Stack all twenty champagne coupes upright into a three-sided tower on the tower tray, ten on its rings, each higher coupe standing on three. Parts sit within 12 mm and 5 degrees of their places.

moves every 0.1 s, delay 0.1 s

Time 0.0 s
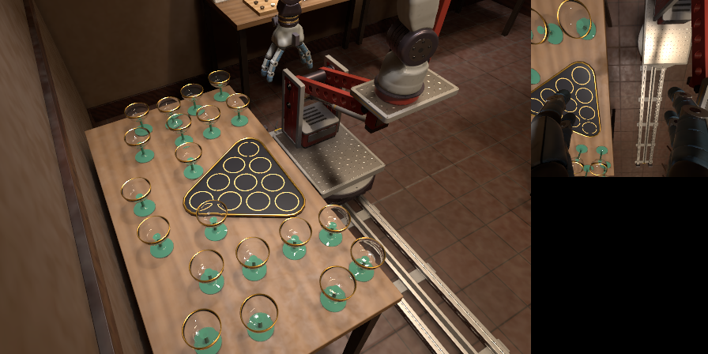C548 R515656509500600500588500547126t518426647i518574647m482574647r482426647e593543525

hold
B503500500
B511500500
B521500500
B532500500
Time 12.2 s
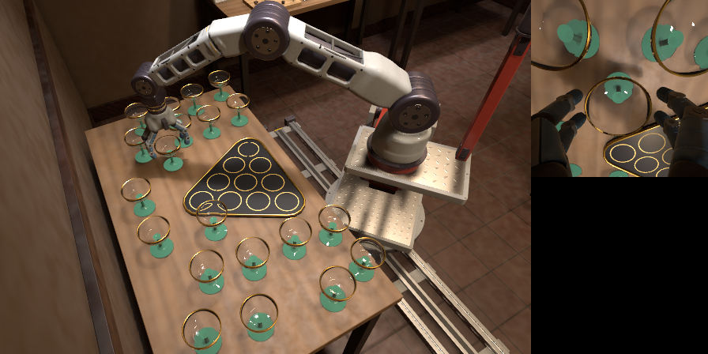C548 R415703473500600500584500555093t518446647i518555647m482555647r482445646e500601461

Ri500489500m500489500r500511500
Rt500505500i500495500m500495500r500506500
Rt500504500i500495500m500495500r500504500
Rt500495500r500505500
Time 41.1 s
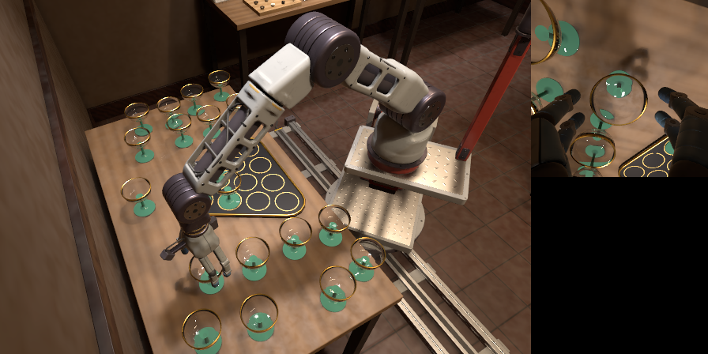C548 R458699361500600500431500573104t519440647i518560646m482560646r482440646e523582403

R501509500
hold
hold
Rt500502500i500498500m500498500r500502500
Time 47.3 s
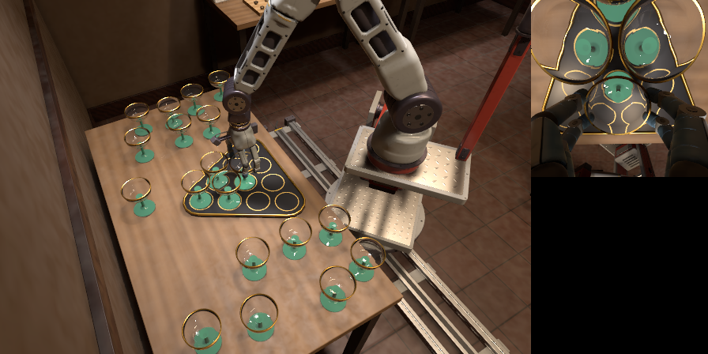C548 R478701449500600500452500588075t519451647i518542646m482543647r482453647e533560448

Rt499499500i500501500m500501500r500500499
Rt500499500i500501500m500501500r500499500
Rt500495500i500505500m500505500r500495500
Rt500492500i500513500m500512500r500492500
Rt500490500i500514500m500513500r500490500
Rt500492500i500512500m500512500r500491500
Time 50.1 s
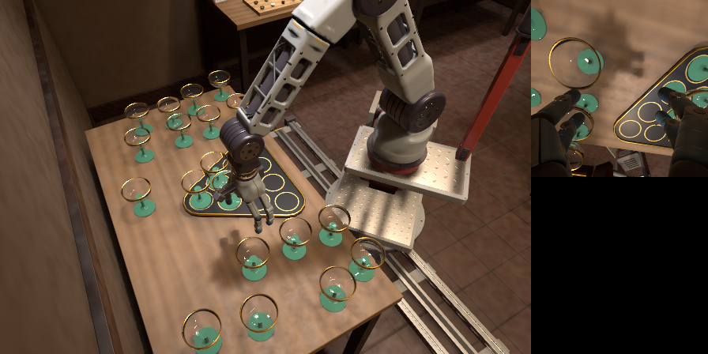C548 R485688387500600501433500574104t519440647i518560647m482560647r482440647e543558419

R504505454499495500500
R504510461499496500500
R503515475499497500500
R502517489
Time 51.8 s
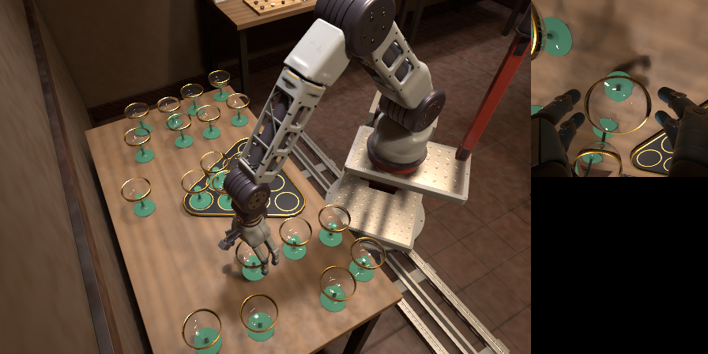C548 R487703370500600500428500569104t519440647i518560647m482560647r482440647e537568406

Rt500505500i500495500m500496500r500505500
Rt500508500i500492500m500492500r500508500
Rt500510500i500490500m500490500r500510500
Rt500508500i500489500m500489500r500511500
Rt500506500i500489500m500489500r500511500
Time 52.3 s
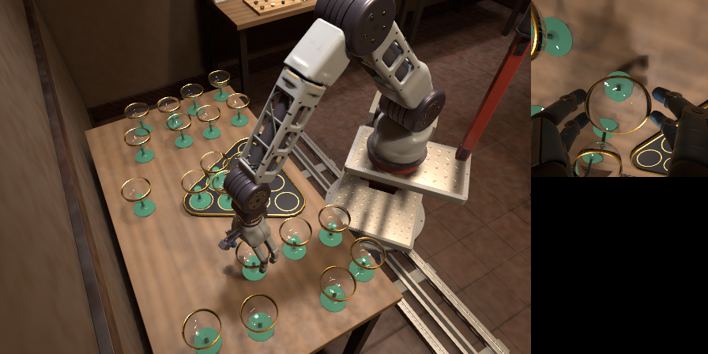C548 R487703370500600500428500569084t519450647i518551647m482551647r482450647e537568406

Rt500502500i500495500m500496500r500505500
Rt500492500i500495500m500495500r500505500
Rt500497500i500497500m500497500r500503500
Rt500503500i500491499m500491499r500509499
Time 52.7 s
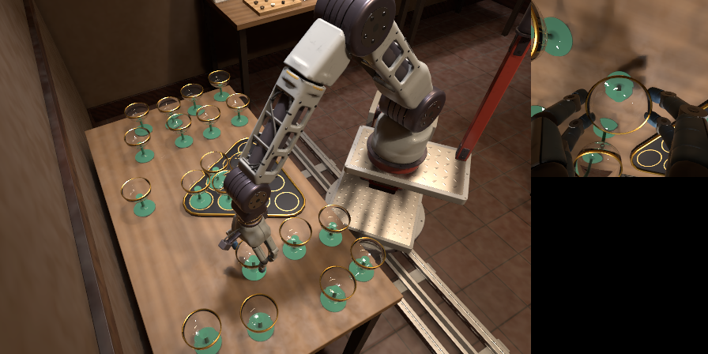C548 R487703370500600500428500569080t519448647i518544647m482544647r482456647e537568406

Rt500510500i500486499m500487499r500515499
Rt500509500i500486499m500486499r500516499
hold
Rt500506500
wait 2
R500495500
R500489500
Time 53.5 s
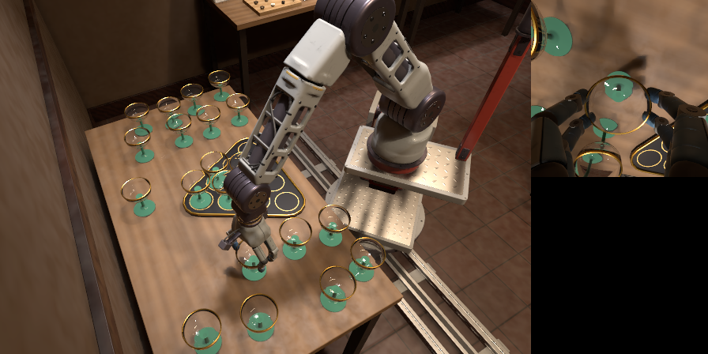C548 R487703370500600500428500569073t519452647i518542647m482541647r482456647e537568406

R500482500
R500476499
R500468499
R500462500
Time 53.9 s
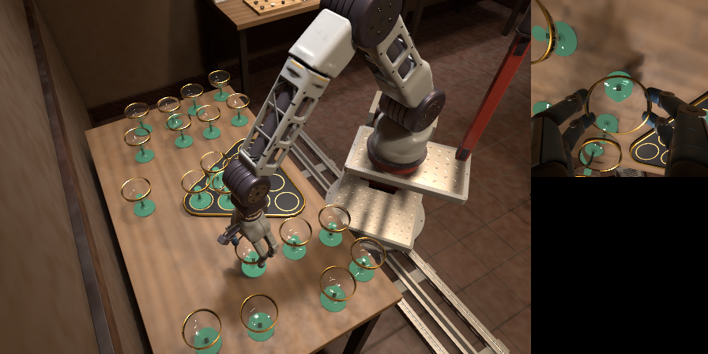C548 R487694370500600500428500569073t519452647i518542647m482541647r482456647e542563409

R500455500
R499451502
R497456513500497500500
R495466527500494500500
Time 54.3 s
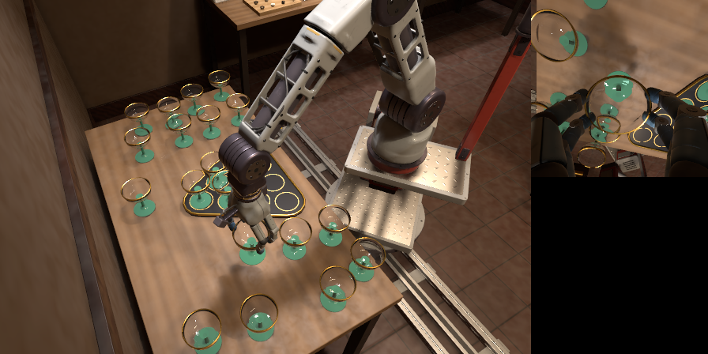C548 R487677370500600500428500569073t519452647i518542647m482541647r482456647e548557414

R493481538500492499500
R492493544500491499500
R491500547501491500500
R491500547501491501500
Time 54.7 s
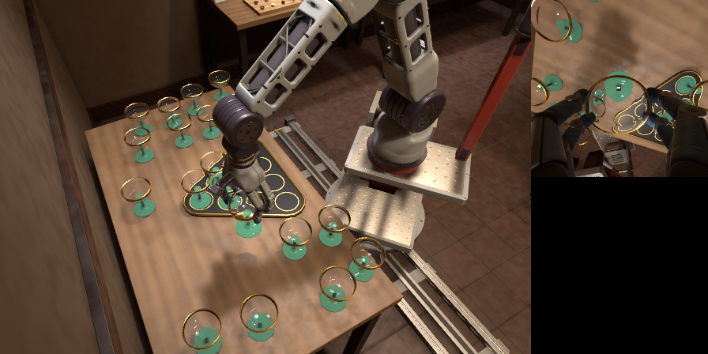C548 R484668387500600499420501560073t519452647i518542647m482541647r482456647e552552426

R491500547500490500500
R492499548500490500500
R492500547501490500500
R492500547501490500500
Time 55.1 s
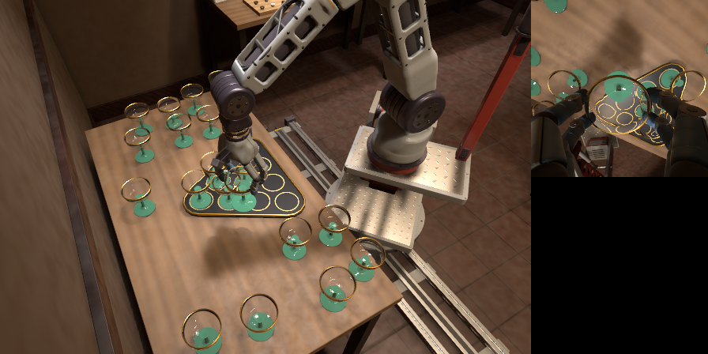C548 R480668408500600499412500547073t519452647i518542647m482541647r482456647e552550434

R491500547500491500500
R491499547500491500500
R491499547501490500500
R491499547501490500500
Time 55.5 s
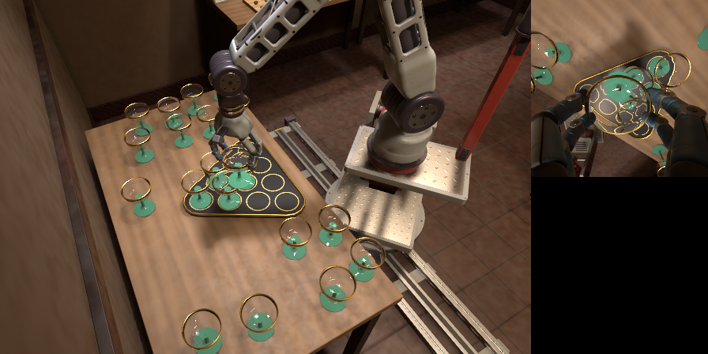C548 R476668428500600499406501534073t519452647i518542647m482541647r482456647e551550442

R491499547501491500500
R491500547501491500500
R491500547500490500500
R492500546500490500500
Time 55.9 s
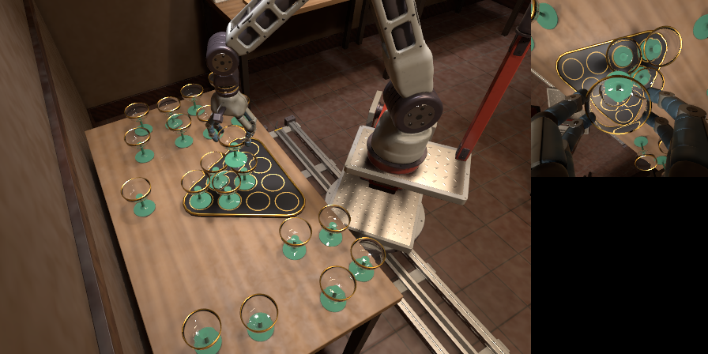C548 R473668446500600500403500522073t519452647i518542647m482541647r482456647e550550447

R492500546501491500500
R492503544501491500500
R493513536500493501500
R496524524500495501500
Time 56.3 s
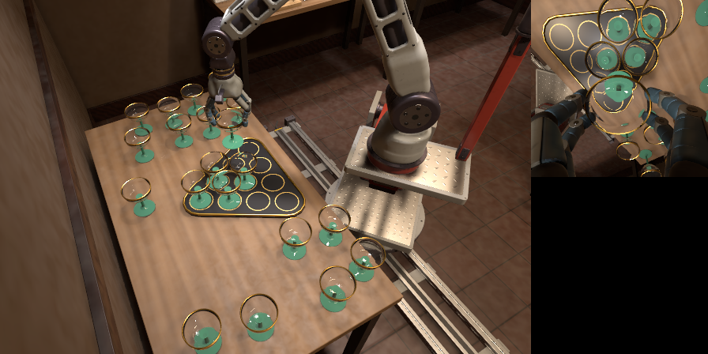C548 R469669467500600500400500507073t519452647i518542647m482541647r482456647e545553457

R498531511501497500500
R499533502
R500533498
R501533497
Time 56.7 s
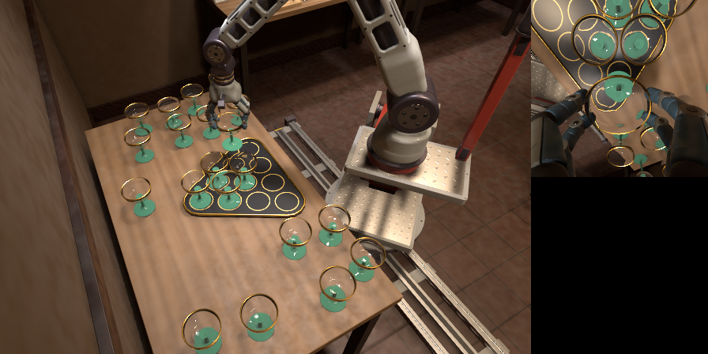C548 R468683471500600500400500503073t519452647i518542647m482541647r482457647e537558459

R501532497
R500528498
R499521499
R500515499
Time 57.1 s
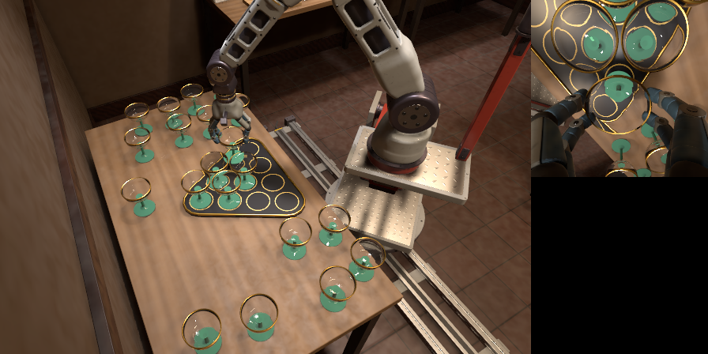C548 R468694471500600500400500503073t519452647i518542647m482541647r482457647e531562459

R500507500
R500502500
hold
hold
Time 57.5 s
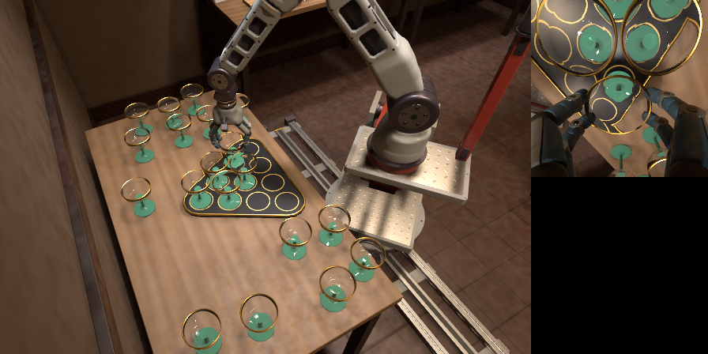C548 R468698470500600500400500503073t519452647i518542647m482541647r482457647e529564460

R499501498
R499504497
R498505497
R499504497
R499503498
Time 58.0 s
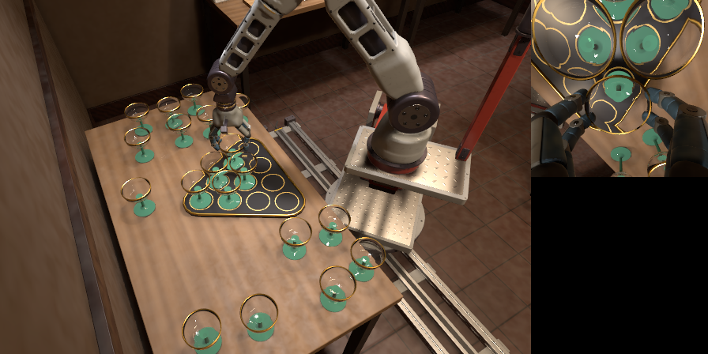C548 R467700469500600500400500503073t519452647i518542647m482541647r482457647e527565459

R500503500
hold
hold
R500501500t500504500i500490499m500491499r500512499
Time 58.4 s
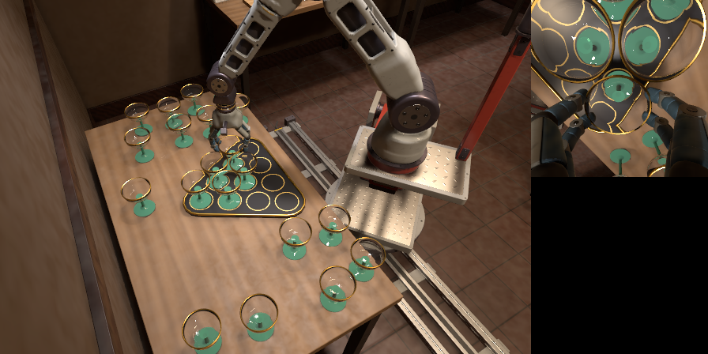C548 R467701469500600500400500503076t519451647i518544647m482542647r482455647e527565459

Rt500501500i500497500m500497500r500504500
Rt500499500i500501500m500501500r500499500
hold
Rt500499500i500501500m500501500r500499500
Rt500499500m500501500
Rt500497500i500503500m500503500r500497500
Rt500494500i500509500m500508500r500493500
Rt500492500i500512500m500513500r500490500
Rt500490500i500512500m500514500r500489500
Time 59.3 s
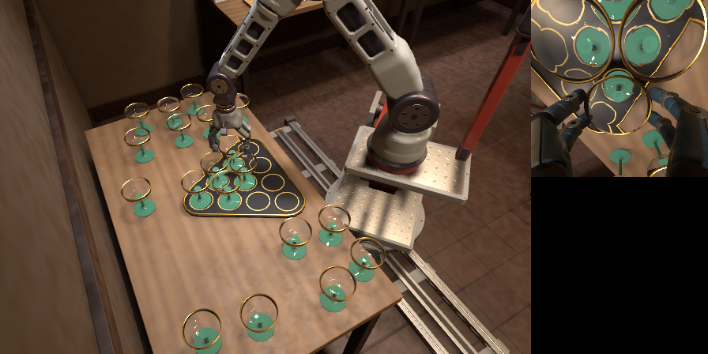C548 R467701469500600500400500503091t519445647i518552647m482550647r482448647e527565459

Rt500494500i500508500r500492500
Rt500498500
Rt500501500
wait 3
R500490500
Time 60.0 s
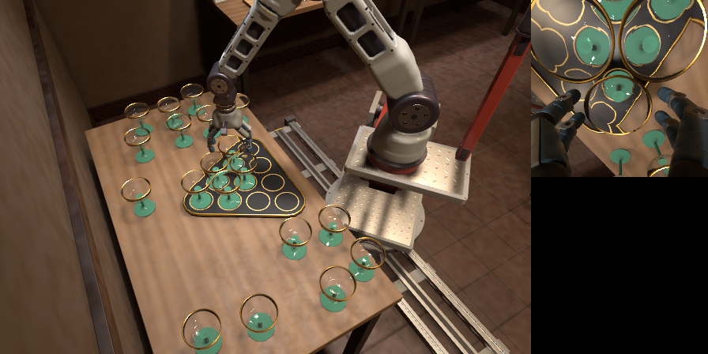C548 R467701469500600500400500503103t519440647i518559647m482559647r482441647e527565459

R500479499
R500471495500501500500
R499470487500502500500
R498478472500505500500
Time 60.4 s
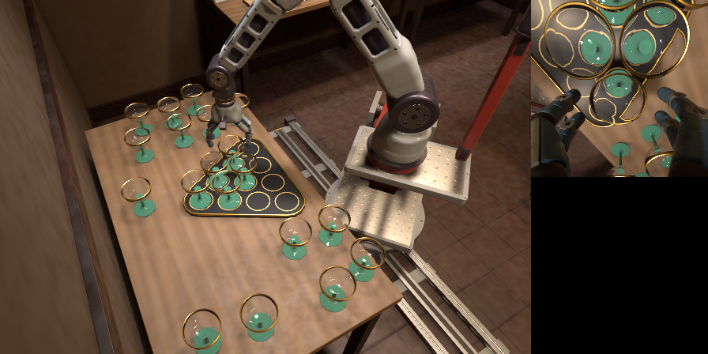C548 R467692468500600500400500504103t519440647i518559647m482559647r482441647e533560457

R498490458500507500500
R498498449500508500500
R498499448500509500500
R497500447499509500500
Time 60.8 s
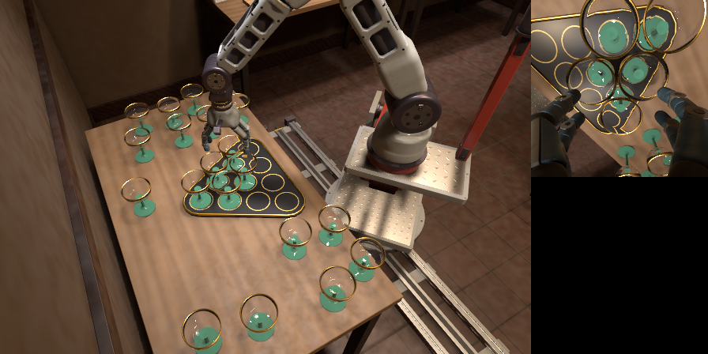C548 R466688449500600501401500515103t519440647i518559647m482559647r482441647e534559447

R497499447499509500500
R496499447499509500500
R496500448500509500500
R496500448500509500500
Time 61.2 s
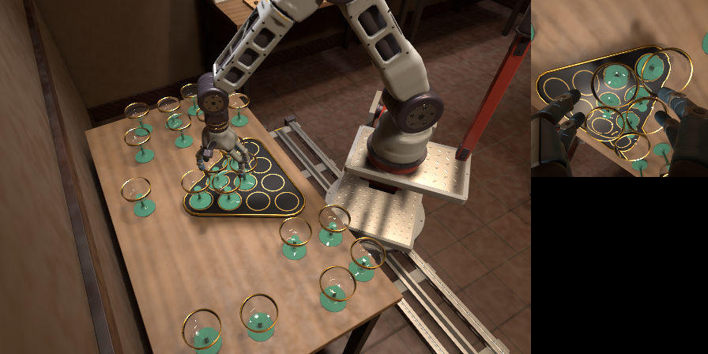C548 R465687430500600500404500526103t519440647i518559647m482559647r482441647e534560439

R497499447499509500500
R496500447499509500500
R496501447499509500500
R497500447499509500500
